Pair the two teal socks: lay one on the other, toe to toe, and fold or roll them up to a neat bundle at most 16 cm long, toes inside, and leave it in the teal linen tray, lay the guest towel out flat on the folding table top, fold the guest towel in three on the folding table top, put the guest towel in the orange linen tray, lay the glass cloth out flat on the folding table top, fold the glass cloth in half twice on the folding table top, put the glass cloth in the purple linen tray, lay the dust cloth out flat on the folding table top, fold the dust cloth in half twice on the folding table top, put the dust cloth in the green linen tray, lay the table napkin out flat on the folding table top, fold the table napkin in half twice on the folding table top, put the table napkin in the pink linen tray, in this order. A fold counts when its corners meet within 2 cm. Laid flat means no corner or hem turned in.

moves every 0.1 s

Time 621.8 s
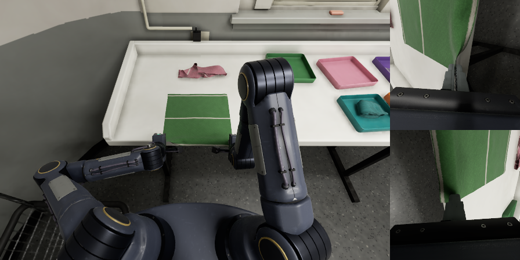C556 R540687360500570571501429570000e535568325 L463688361501571570500570429002e386648302 E500556

R501493488505500500500
R502494486506500500526
R502497485507500499500
R501501484508500499513
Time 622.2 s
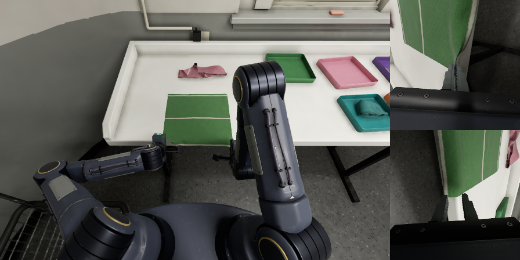C556 R541685354500563577500423563033e533572327 L463688361501571570500570429002e386648302 E500556

R500506485508500500500
R500510487508500500500
R501512496507500500500
R501512503505500500503
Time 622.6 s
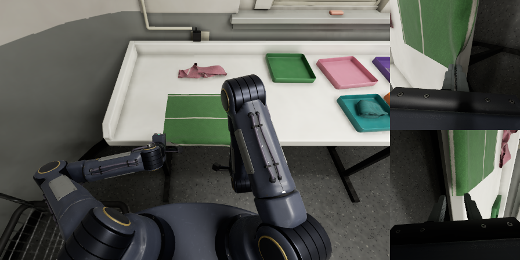C556 R541689351500556583500417556035e529585332 L463688361501571570500570429002e387648302 E500556

R501509509503500500500
R500505512502500500500
R500502514
R501500514501500500500
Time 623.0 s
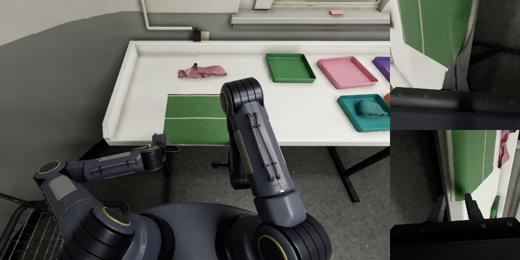C556 R540692356500553585500415553038e529589334 L463688361501571570500570429002e387648302 E500556

R501499512
R501499509
hold
R500499501
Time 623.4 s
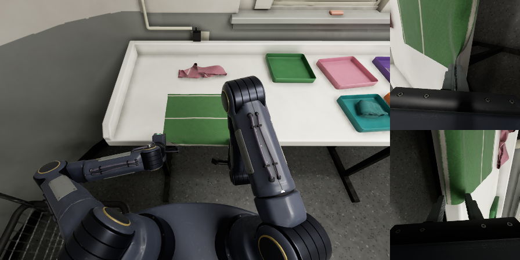C556 R541692360500553585500415553038e529587333 L463688361501571570500570429002e387648302 E500556

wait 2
R501498498500500500503
R501496497500500501495
R501495496
R501494497500500500492
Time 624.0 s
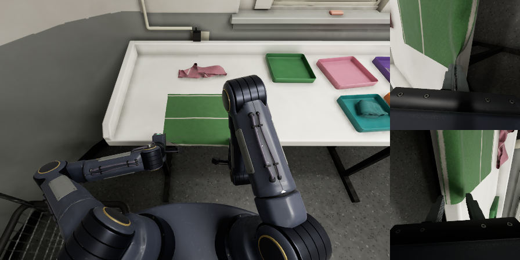C556 R541691359500553585501415553041e530586333 L463688361501571570500570429002e386648302 E500556

R501494498500500500492
R501495499499500500492
R501496500498500500500
R500496502496500500500
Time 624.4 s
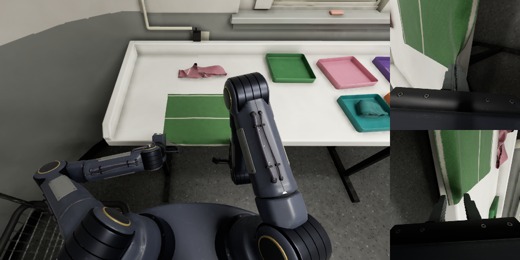C556 R541689359500554584501416554033e530583332 L463688361501571570500570429002e387648302 E500556

R500497503495500500500
R501497503494500500500
R501498502495500500492
R501498501496500500500
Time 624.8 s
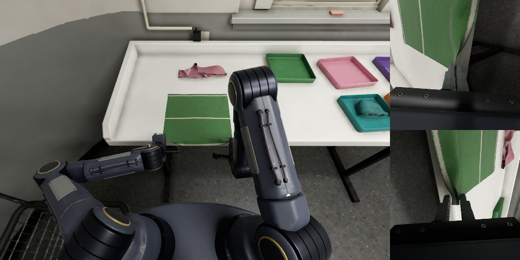C556 R541688360500560580501420560018e532576329 L463688361501571570500570429002e387648302 E500556

R500499500498500500493
hold
R500499499500500500496
hold
